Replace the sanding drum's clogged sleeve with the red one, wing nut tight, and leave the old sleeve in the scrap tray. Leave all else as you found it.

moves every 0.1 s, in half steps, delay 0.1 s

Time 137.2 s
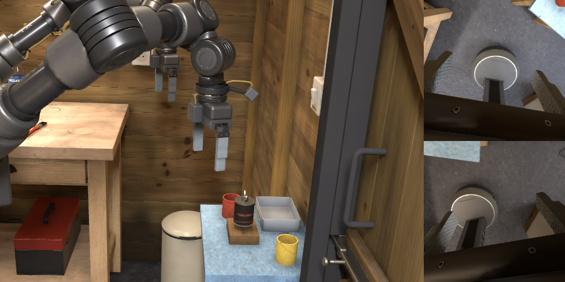C519 R505602512500600500540500408110e462531467 L471602638500600500540500408110e409534644

hold
B500500504
B500500515
B500500531
R500500506 L498500506 B500500547
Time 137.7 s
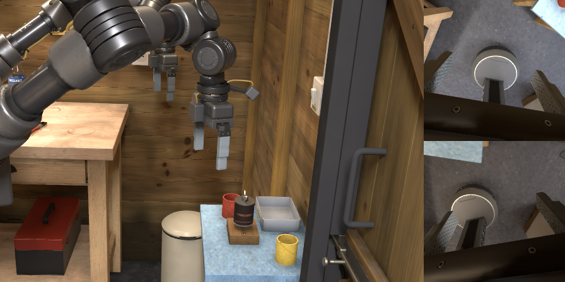C519 R506602515500600500542500409110e463531469 L469601641500600500542500409110e408534644

B500500559
R497498508 L495500507 B500500568
L497500503 B500500574
R498498499 B500500577
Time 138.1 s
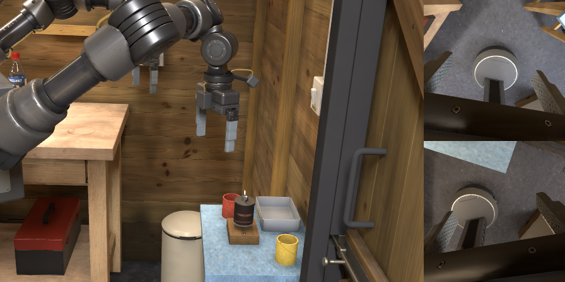C519 R508602543500600500557500418110e474531488 L450602661500600500557500418110e391534652

B500500575
L498500499 B500500571
B500500562
B500500550
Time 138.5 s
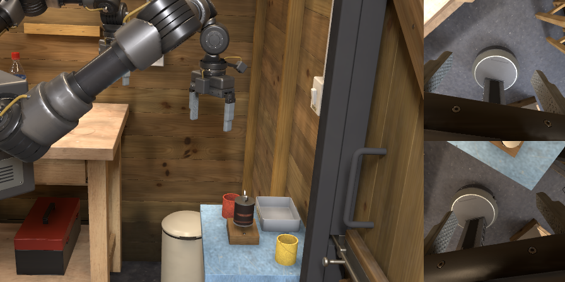C519 R506602573500600500571500430110e483531515 L427602677500600500571500430110e367534659

L501498496 B500500536
R502500494 L504498495 B500500520
hold
R505500493 L506498496
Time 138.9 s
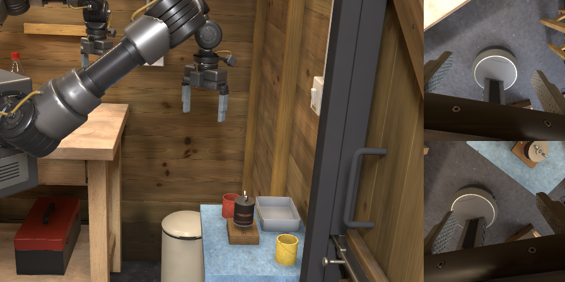C519 R501601590500600500579500438110e485531530 L411602685500600500579500438110e354534660

hold
L500500500
R497500501
hold
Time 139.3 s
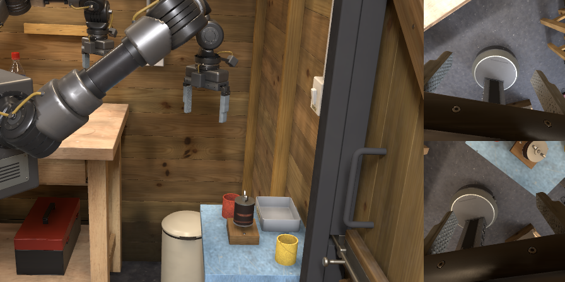C519 R502602589500600500578500438110e485531530 L412601684500600500579500438110e355534660

hold
hold
R519518490500488500491e501498492
R535538479500478500479e506506483
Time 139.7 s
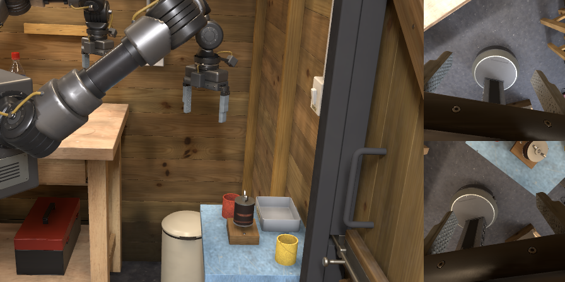C519 R502602589500600500579500439110e485531530 L412602684500600500579500438110e355534660

R549552471500470500500e516518480
R556560467500464500479
R560562469500462500500
R558564468500462500488
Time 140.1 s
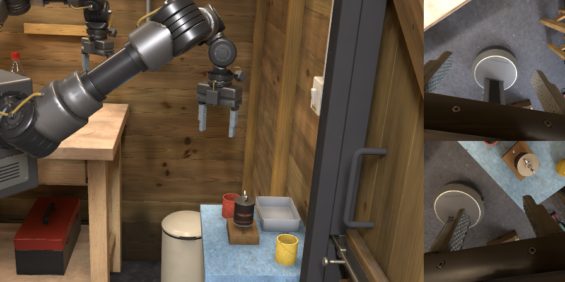C519 R512613583500600500591500458076e488535526 L412602684500600500579500438110e355534660

R556564469501464498500
R555564466501464498487
R559562466501464498500e531550486
R559560466500464500493e529552489
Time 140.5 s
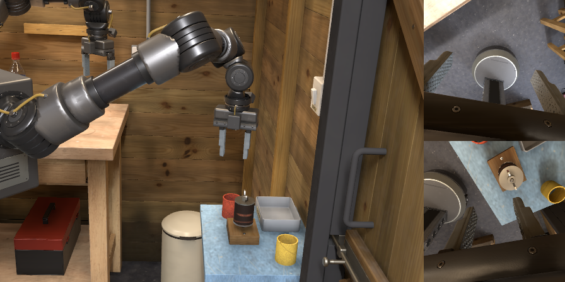C519 R522624578500600500598500479051e493542524 L412602685500600500579500438110e355534660

R553554470500468500500e526550492
R542540479501474498500e518538496
R523522489501486498500
hold
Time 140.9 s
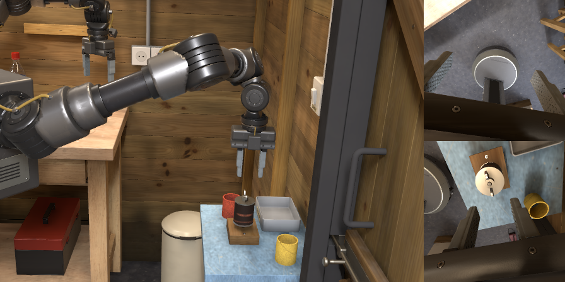C519 R534636571500600500600500504044e498552522 L412602684500600500579500438110e355534660

hold
hold
R500500500
R498516506500500500497
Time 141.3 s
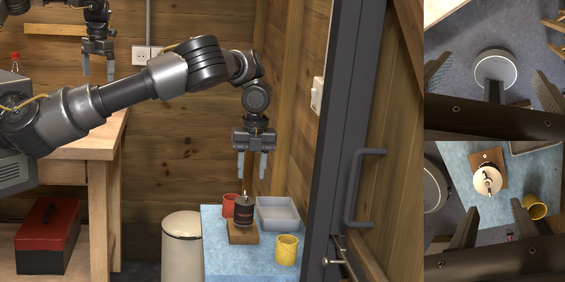C519 R534636571500600500600500504044e499553522 L412602684500600500579500438110e355534660

R493540514
R488558521500500500504
R490562522e515542512
R492554516e516546508
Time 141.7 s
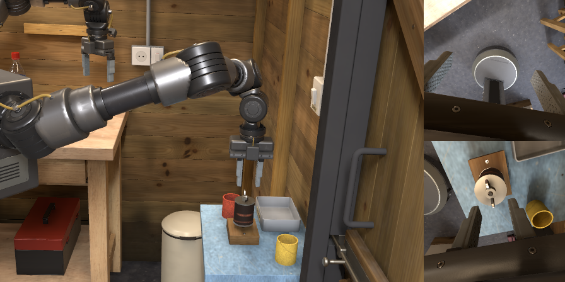C519 R533644574500600500600500504038e500556524 L412602684500600500579500438110e355534660

R495548507e515542501
R496534501500500500462
R497520497
R498506499
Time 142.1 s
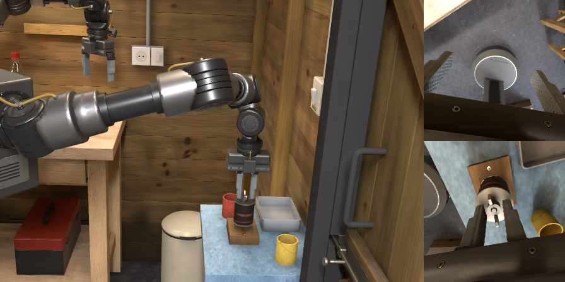C519 R532653576500600500600500504018e503564525 L412602684500600500579500438110e355534660

R498506499
R498506499500474500500
R498506499500430500500e501506496
R496506499500396500500
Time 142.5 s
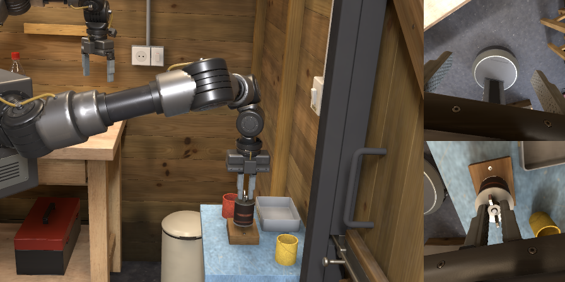C519 R532653576500600500600500509017e503564525 L412602684500600500579500438110e355534660

R496506499500382500500e501504496
R497506497499380502500
R497506497499380502500e502506501
R497506497499400502500
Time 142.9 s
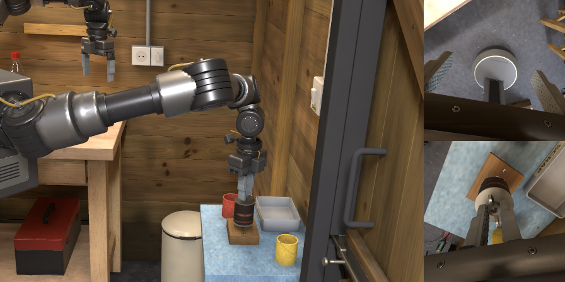C519 R532653576500600500566499575017e503564524 L412602684500600500579500438110e355534660

R497506497500440500500
R497506497500472500540
R497506497499486502500
R497506497499492502500
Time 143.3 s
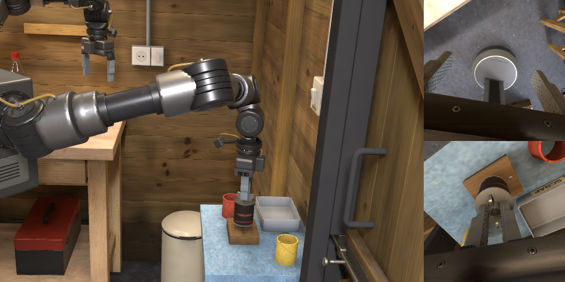C519 R532653576501600501524499597017e503564524 L412602684500600500579500438110e355534660

hold
hold
hold
hold
hold
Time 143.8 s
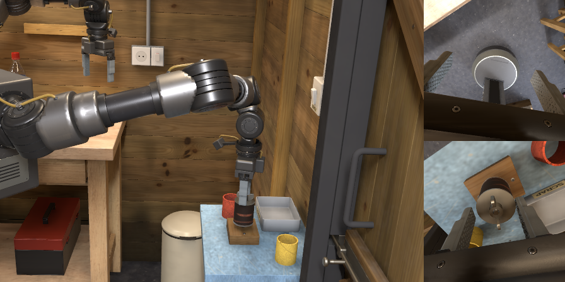C519 R531654575500600500520500598057e503565524 L412602684500600500579500438110e355534660

R483488489500508500500
R465480479500518500500
R454482473500522500500
R455494467500522500500
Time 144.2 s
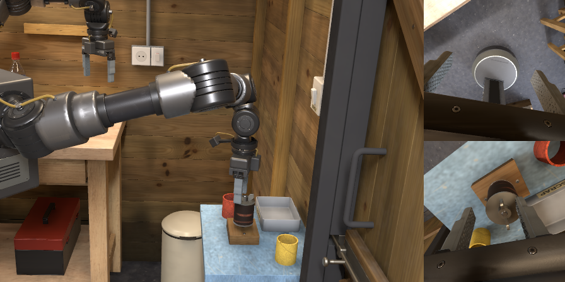C519 R527652573500600500528500596057e503564520 L412602685500600500579500438110e355534660

R476500460500522500500
R502502454497524501500
R531500462499524502500
R551498478499522502500
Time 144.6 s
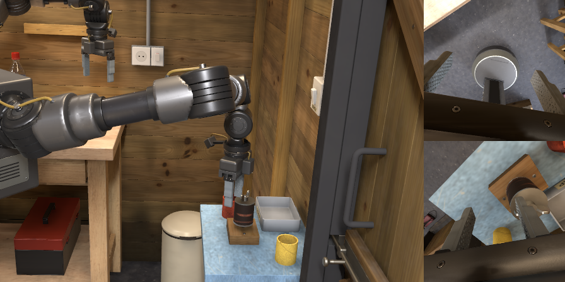C519 R524651565500600500543500590057e503565511 L412602685500600500579500438110e355534660

R552500502500522500500
R540502529498522499500
R511502551498524499500
R484500562500524500500
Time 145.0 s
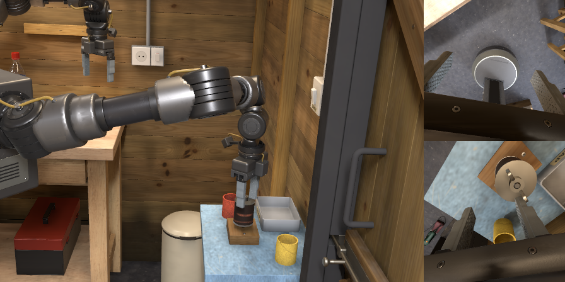C519 R533651566499600500556501583056e504566514 L412601684500600500578500438110e355534660

R455500554501522498500
R440498536501522498500
R439498504500522500500
R451498476502522501500
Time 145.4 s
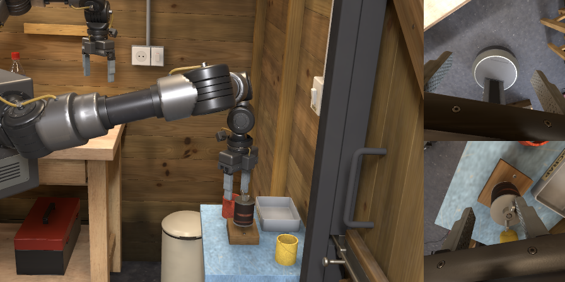C519 R524651576501600500569500572057e504566521 L412602685500600500579500438110e355534660

R478500454502522501500
R507500445499522502500e499502451
R533500455499522502500
R547500475499522502500
